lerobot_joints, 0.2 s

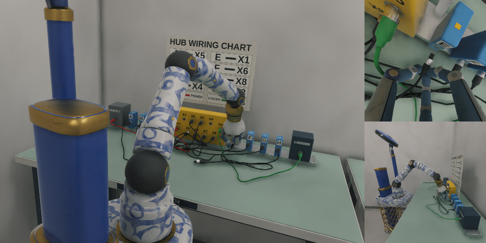R joints -21 40 -31 86 37 42 54, 671 23 55, 36 8 -93, 19 -98 -1, 8, tips 0 -16 147, 6 9 143, -7 6 143. Torso joints 472. Base. Camera -485 -437 545, 81 51 -31, 55 -83 6
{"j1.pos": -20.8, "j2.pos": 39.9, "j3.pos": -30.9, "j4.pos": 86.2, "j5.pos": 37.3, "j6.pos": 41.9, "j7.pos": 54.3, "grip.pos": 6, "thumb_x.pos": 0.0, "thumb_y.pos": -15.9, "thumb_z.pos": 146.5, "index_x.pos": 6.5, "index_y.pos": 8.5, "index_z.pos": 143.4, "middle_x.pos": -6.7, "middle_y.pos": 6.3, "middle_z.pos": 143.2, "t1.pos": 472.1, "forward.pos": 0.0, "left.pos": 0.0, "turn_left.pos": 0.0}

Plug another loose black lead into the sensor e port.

{"j1.pos": -20.8, "j2.pos": 42.1, "j3.pos": -31.8, "j4.pos": 81.6, "j5.pos": 36.0, "j6.pos": 45.5, "j7.pos": 56.6, "grip.pos": 0, "thumb_x.pos": 0.0, "thumb_y.pos": -3.7, "thumb_z.pos": 140.4, "index_x.pos": 0.3, "index_y.pos": 0.4, "index_z.pos": 138.3, "middle_x.pos": -0.4, "middle_y.pos": 0.2, "middle_z.pos": 138.9, "t1.pos": 472.1, "forward.pos": -0.1, "left.pos": 0.0, "turn_left.pos": 0.0}
